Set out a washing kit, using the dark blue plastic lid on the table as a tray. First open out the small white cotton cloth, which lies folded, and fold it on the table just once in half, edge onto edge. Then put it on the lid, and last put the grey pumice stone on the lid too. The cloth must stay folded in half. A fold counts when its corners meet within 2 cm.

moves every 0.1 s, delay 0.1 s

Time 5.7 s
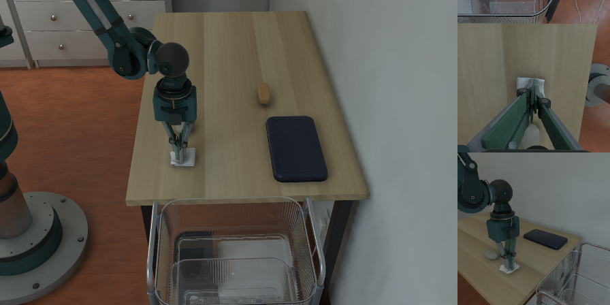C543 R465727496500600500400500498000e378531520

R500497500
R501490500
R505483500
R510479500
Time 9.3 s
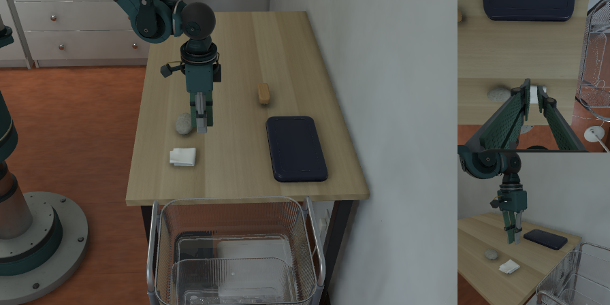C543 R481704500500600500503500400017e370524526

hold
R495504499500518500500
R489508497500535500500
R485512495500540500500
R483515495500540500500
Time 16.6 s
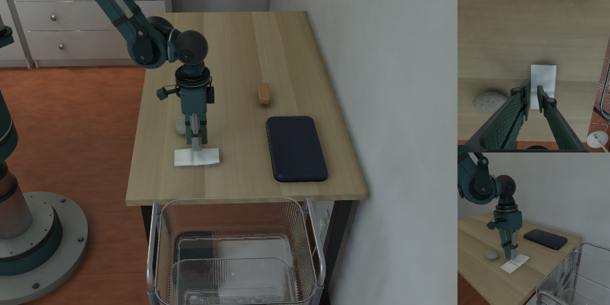C543 R477725504501600499505499400018e381533525

R500507500501500501482
R500503500
R501503500
hold
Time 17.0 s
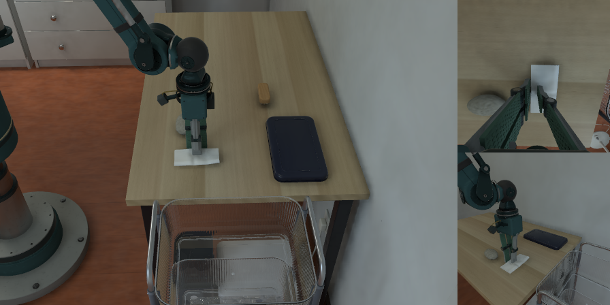C543 R477728504500600500505500400015e384535524

hold
hold
R500502500
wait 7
R500495499
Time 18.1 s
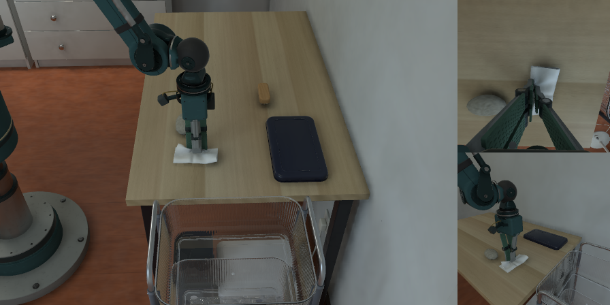C543 R477728504500600500505500400002e384535524

R500488497
R500482493
R501480488
R501480481
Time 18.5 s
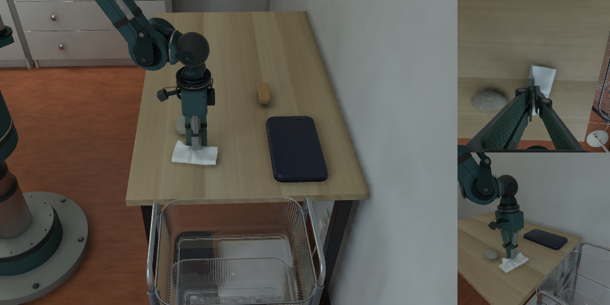C543 R477723501499600500505500400002e381533524

R502484475
R501490471
R501497469
R501506469
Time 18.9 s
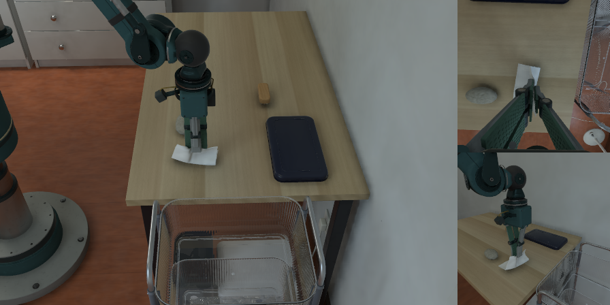C543 R477717488500600501505501400002e377530518

R502512472
R502516479
R501518486
R500516493
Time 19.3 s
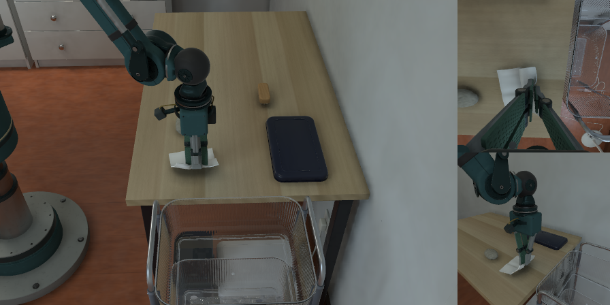C543 R478722479500600501505501400002e379534514

R500512497499500500515
hold
R500502500
hold
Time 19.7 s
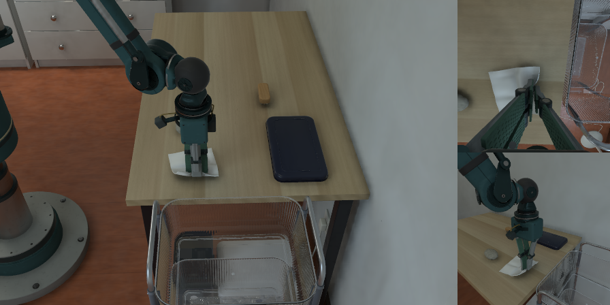C543 R478726478500600500505500400006e382537512

hold
hold
R500498500500500500503
R500490500
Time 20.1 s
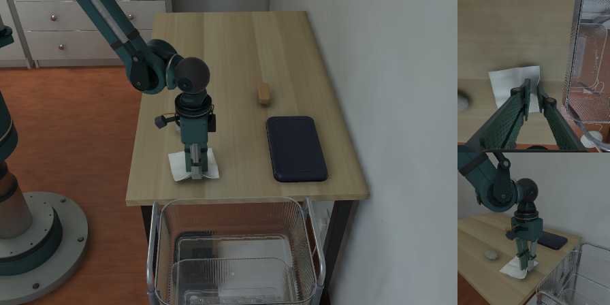C543 R478727478500600500505500400020e383537512

R500481501
R499473507
R499470515
R499477521
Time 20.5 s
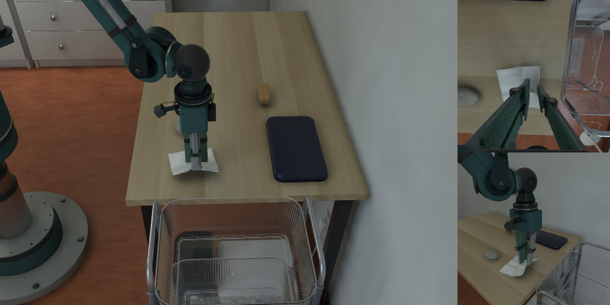C543 R478717480500600500505500400020e378533514

R499488522
R499495518
R499498510
R500500504
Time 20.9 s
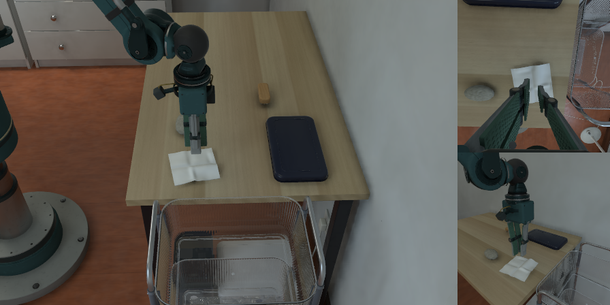C543 R477712488500600499505499400020e374528520

hold
hold
R500500500
R499501502
R496507508500495500500
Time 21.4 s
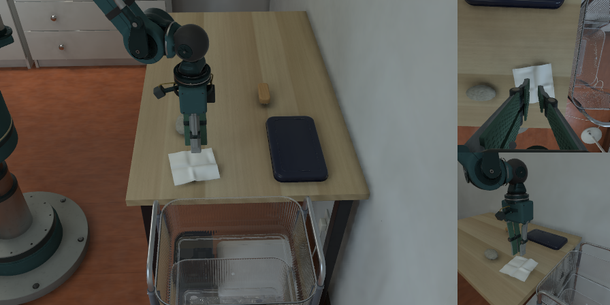C543 R477712489500600500505500400020e374528520

R493514516500490500500
R491522523500489500500
R490527525500490500500
R493527517500493500500
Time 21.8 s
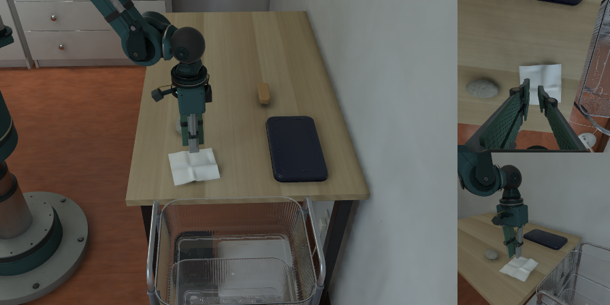C543 R474720497501600500518499402020e378530523

R497523508
R499516502501500501500
R500509501501500501480
R500504500
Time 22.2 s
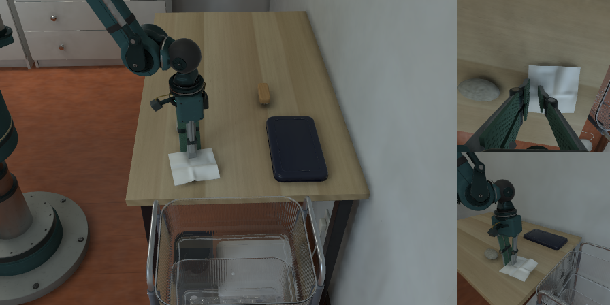C543 R473728500501600499522499403020e382534523

R500504500
hold
hold
hold
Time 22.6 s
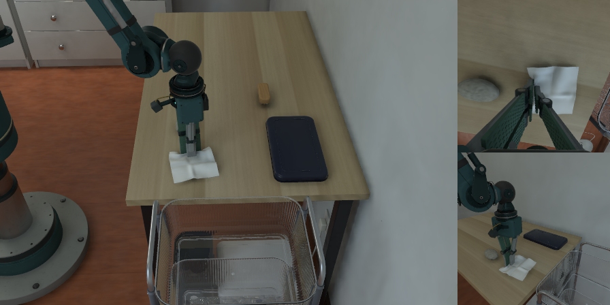C543 R473729501500600500523500403002e382534523

hold
hold
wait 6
R501496499
R501489497
